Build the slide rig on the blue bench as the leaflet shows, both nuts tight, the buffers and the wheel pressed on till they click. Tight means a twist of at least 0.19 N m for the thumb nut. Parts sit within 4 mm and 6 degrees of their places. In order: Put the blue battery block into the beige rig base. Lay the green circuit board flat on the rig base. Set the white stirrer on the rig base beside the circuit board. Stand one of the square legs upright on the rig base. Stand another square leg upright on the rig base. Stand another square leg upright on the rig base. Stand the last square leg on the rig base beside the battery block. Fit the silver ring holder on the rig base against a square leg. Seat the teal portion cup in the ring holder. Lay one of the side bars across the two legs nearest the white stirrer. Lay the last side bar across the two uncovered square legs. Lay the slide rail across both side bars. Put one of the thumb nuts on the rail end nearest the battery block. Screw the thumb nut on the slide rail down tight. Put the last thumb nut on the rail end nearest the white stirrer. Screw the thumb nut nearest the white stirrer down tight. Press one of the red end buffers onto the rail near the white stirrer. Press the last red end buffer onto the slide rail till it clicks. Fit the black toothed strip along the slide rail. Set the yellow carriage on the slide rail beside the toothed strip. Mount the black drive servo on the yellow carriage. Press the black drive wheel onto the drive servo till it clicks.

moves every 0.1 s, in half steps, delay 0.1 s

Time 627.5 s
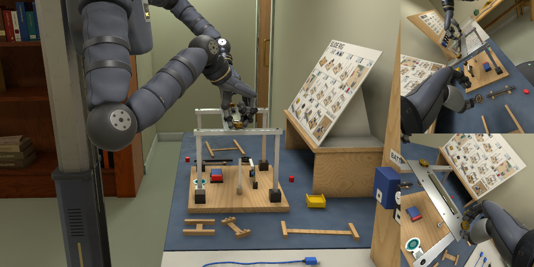C518 R522570499500600500590500543020t515529624i524564625m506564626r490540566l479539559e455550428 L520578594502599486485514598033t515477624i523430625m506429625r490460566l478461559e469486663

Rt500499500i500498500
Rt501512496i499495498m500493497r500500499l500500499
Rt502524491i498490496m500487494r500500497l500500498
Ri498490496l501500497
Ri498489497m499488495r500500497
Rr500500497l501501497
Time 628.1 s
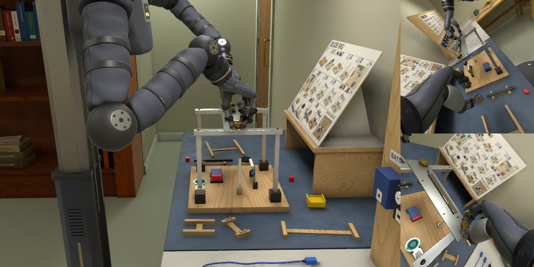C518 R522570499500600500590500543016t516531624i524563625m506563625r490540563l479539556e455550428 L520578594502599486485514598033t515477624i523430625m506429625r490460566l478461559e469486663

R500500500500506500500r500500497
R500500500500516500500r500500497l500500498
R500498500500524500500r500501497l500500498
R499498501500528500500
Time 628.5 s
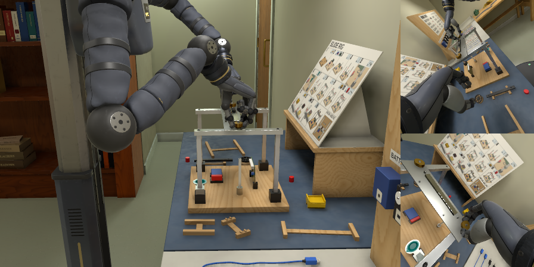C518 R522570499500600500594500533016t514532624i523562625m505562625r490540559l479540553e454552431 L520578594502599486485514598033t515477624i523430625m506429625r490460566l478461559e469486663

R499498501499522501500
R500498500499516501500t504523492i498489496m500487495r500501498l500501499
Rt505525490i498488495m500487494
Rt506528489i498487495m500485493l500501499
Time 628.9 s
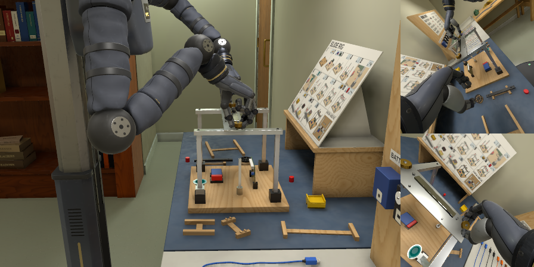C518 R522570499500600500598500521015t513532624i523561625m505562625r490541557l479541552e453555436 L520578594502599486485514598033t515477624i523430625m506429625r490460566l478461559e469486663

Rt507531486i498486494m500484492r499501499l500501499
Rt507531487
R500498500500502500500r500501499
R500498500500508500500r500501499
R500500500500514500500
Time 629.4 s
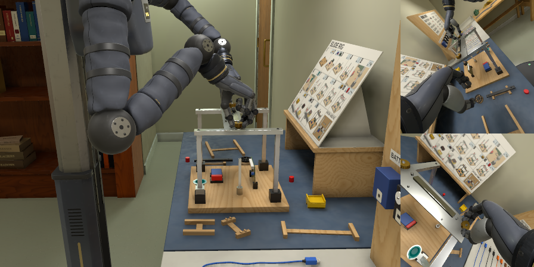C518 R522570499500600500598501519014t513532624i524561625m505562625r490542556l478542551e453555437 L520578594502599486485514598033t515477624i523430625m506429625r490460566l478461559e469486663

R500500500500516500500
R497500500500512500500
R497500500500508500500
Rt508531487i497485495
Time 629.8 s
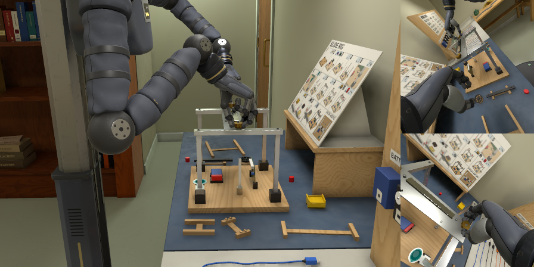C518 R522570499500600500600500510014t513532624i524561624m505562625r490543556l478542551e452556440 L520578594502599486485514598033t515477624i523430625m506429625r490460566l478461559e469486663

R500500500500500500500
hold
hold
R500500500500508500500
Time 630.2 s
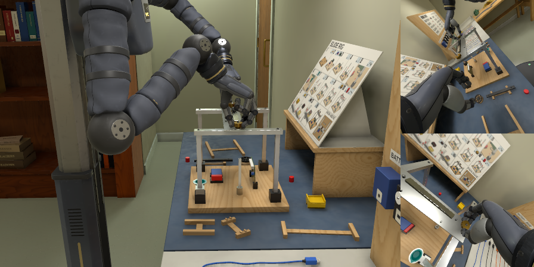C518 R522570499500600500599500510014t514532624i525561625m505562625r490543556l478542551e452556440 L520578594502599486485514598033t515477624i523430625m506429625r490460566l478461559e469486663

R500500500500516500500
R500500500500516500500t508530486i496484493m500484493
R500500500500512500500
R499500499500508500500
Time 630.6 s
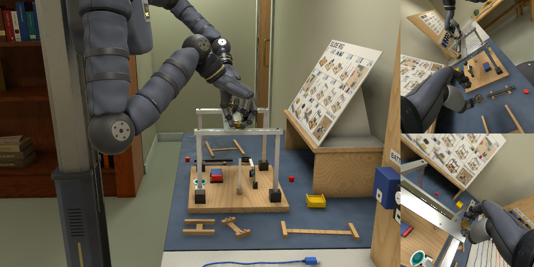C518 R522570499500600500600500500014t514532624i524561625m505562625r490543556l478542551e451558444 L520578594502599486485514598033t515477624i523430625m506429625r490460566l478461559e469486663

hold
hold
hold
R500500500499508501500
R500500500499518501500
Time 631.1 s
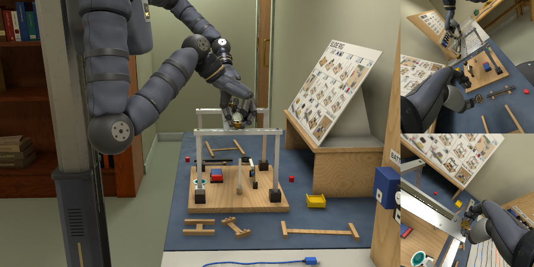C518 R522570499500600500600500498014t514532624i524562625m505562625r490543556l478542551e451558445 L520578594502599486485514598033t515477624i523430625m506429625r490460566l478461559e469486663

R500500500500524500500
R500500500500528500500
R500500500500524500500
R500502500500516500500
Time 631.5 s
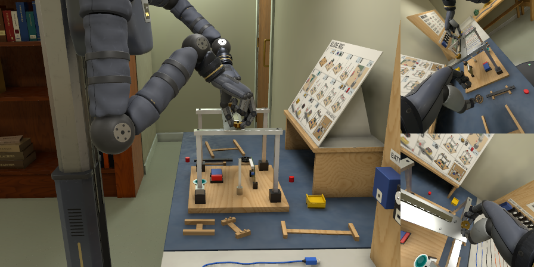C518 R522570499500600500598500480014t514532623i524561625m505562625r490543556l478542551e450560452 L520578594502599486485514598033t515477624i523430625m506429625r490460566l478461559e469486663

R500502500500508500500
hold
Rt510530487
hold
